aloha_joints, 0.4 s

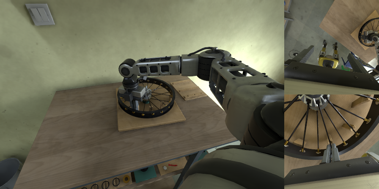R joints 78 52 -91 88 87 -86 102, 455 -296 78, -13 -1 -99, -90 -42 12, 4. L joints 135 12 -91 64 -52 115 -119, 400 48 510, 0 0 -100, 0 -100 0, 110. Torso joints 486. Base. Head -39 39. Camera 106 -54 510, 60 -49 -63, -63 -77 0
[2.350, 0.206, -1.589, 1.118, -0.904, 2.002, -2.084, 1.00, 1.369, 0.914, -1.591, 1.540, 1.518, -1.499, 1.772, 0.04, 0.486, 0.000, 0.000, 0.000, -0.686, 0.681]

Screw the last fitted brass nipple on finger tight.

[2.350, 0.205, -1.590, 1.114, -0.905, 2.003, -2.086, 1.00, 1.156, 1.323, -1.517, 1.945, 1.290, -0.759, 1.710, 0.00, 0.485, 0.000, 0.000, 0.000, -0.684, 0.680]
